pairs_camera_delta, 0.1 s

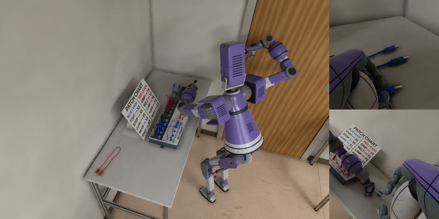R 627 -400 1892, -26 69 68, -96 -19 -18, 10, tips 17 29 107, 18 65 107, 6 43 75, -10 41 66. L 184 -165 2257, 19 30 94, 93 26 -27, 0, tips 18 -35 106, 19 -56 108, 7 -43 65, -10 -41 57. Base. Camera 1466, -1 -71 -70

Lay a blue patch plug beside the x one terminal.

R: position x=+0 y=+0 z=+0 grip=+1 thumb thumb_x=+0 thumb_y=+0 thumb_z=+0 index index_x=+0 index_y=+0 index_z=+0 middle middle_x=-1 middle_y=+0 middle_z=+0 ring ring_x=+0 ring_y=+0 ring_z=+0 | L: position x=+0 y=+0 z=+0 thumb thumb_x=+1 thumb_y=-7 thumb_z=-4 index index_x=+2 index_y=+9 index_z=-5 middle middle_x=+0 middle_y=-1 middle_z=-2 ring ring_x=+0 ring_y=-1 ring_z=-1 | base forward=+0 left=+0 turn_left=+0.0
